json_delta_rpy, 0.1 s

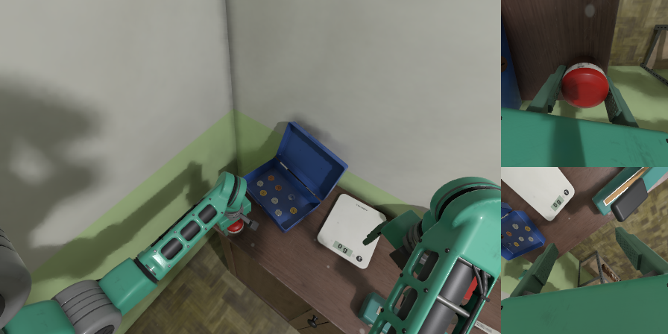R 548 47 280, 0 0 -100, 0 -100 0, 104. L 332 372 18, 0 0 -100, -99 -17 0, 61. Base. Camera 234 64 809, 27 52 -81, 89 -46 0

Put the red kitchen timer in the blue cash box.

{"left": {"position": {"x": 0.0, "y": -0.1, "z": 4.0}, "grip": 0.53}}
